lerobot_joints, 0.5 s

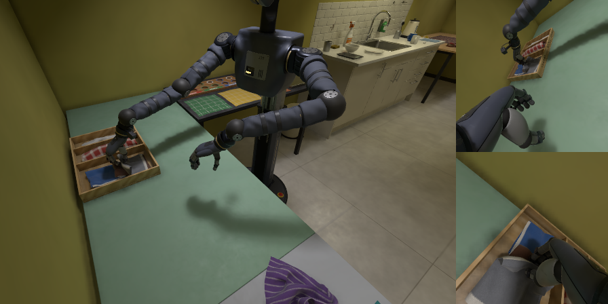R joints 58 11 -23 32 13 -60 24, 741 -289 55, -13 4 -99, 94 -32 -14, 0, tips 15 41 124, 22 56 126, 4 55 126, -12 72 122, -28 80 109. L joints 82 39 -100 89 97 -36 -25, 583 92 145, 8 -3 -100, -40 92 -6, 56, tips 15 -12 125, 21 -82 125, 4 -83 126, -13 -83 122, -27 -85 109. Torso joints 756. Base. Camera 1058 568 732, -63 -48 -61, -62 78 2
{"right_j1.pos": 57.5, "right_j2.pos": 11.1, "right_j3.pos": -22.6, "right_j4.pos": 32.1, "right_j5.pos": 13.2, "right_j6.pos": -59.9, "right_j7.pos": 24.1, "right_grip.pos": 0, "right_thumb_x.pos": 15.4, "right_thumb_y.pos": 40.8, "right_thumb_z.pos": 124.0, "right_index_x.pos": 21.9, "right_index_y.pos": 55.6, "right_index_z.pos": 125.6, "right_middle_x.pos": 4.1, "right_middle_y.pos": 55.4, "right_middle_z.pos": 125.7, "right_ring_x.pos": -12.3, "right_ring_y.pos": 71.9, "right_ring_z.pos": 121.8, "right_little_x.pos": -27.5, "right_little_y.pos": 79.6, "right_little_z.pos": 109.5, "left_j1.pos": 81.9, "left_j2.pos": 39.4, "left_j3.pos": -99.7, "left_j4.pos": 88.6, "left_j5.pos": 97.3, "left_j6.pos": -35.8, "left_j7.pos": -25.0, "left_grip.pos": 58, "left_thumb_x.pos": 15.4, "left_thumb_y.pos": -11.8, "left_thumb_z.pos": 124.6, "left_index_x.pos": 20.8, "left_index_y.pos": -82.2, "left_index_z.pos": 125.2, "left_middle_x.pos": 4.1, "left_middle_y.pos": -82.5, "left_middle_z.pos": 125.6, "left_ring_x.pos": -12.8, "left_ring_y.pos": -82.5, "left_ring_z.pos": 121.7, "left_little_x.pos": -27.4, "left_little_y.pos": -84.7, "left_little_z.pos": 108.8, "t1.pos": 756.4, "forward.pos": 0.0, "left.pos": 0.0, "turn_left.pos": 0.0}

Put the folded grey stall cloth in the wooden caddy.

{"right_j1.pos": 57.5, "right_j2.pos": 10.9, "right_j3.pos": -22.7, "right_j4.pos": 31.2, "right_j5.pos": 12.8, "right_j6.pos": -58.4, "right_j7.pos": 24.3, "right_grip.pos": 0, "right_thumb_x.pos": 18.1, "right_thumb_y.pos": 62.4, "right_thumb_z.pos": 114.7, "right_index_x.pos": 20.2, "right_index_y.pos": 43.1, "right_index_z.pos": 120.6, "right_middle_x.pos": 4.3, "right_middle_y.pos": 49.1, "right_middle_z.pos": 122.6, "right_ring_x.pos": -12.3, "right_ring_y.pos": 71.6, "right_ring_z.pos": 122.1, "right_little_x.pos": -27.4, "right_little_y.pos": 79.8, "right_little_z.pos": 109.5, "left_j1.pos": 81.9, "left_j2.pos": 39.3, "left_j3.pos": -99.7, "left_j4.pos": 88.6, "left_j5.pos": 97.3, "left_j6.pos": -35.8, "left_j7.pos": -25.0, "left_grip.pos": 58, "left_thumb_x.pos": 15.5, "left_thumb_y.pos": -11.7, "left_thumb_z.pos": 124.6, "left_index_x.pos": 20.8, "left_index_y.pos": -82.4, "left_index_z.pos": 125.2, "left_middle_x.pos": 4.1, "left_middle_y.pos": -81.9, "left_middle_z.pos": 125.7, "left_ring_x.pos": -12.8, "left_ring_y.pos": -82.7, "left_ring_z.pos": 121.7, "left_little_x.pos": -27.4, "left_little_y.pos": -84.9, "left_little_z.pos": 108.8, "t1.pos": 756.4, "forward.pos": 0.1, "left.pos": 0.0, "turn_left.pos": 0.0}
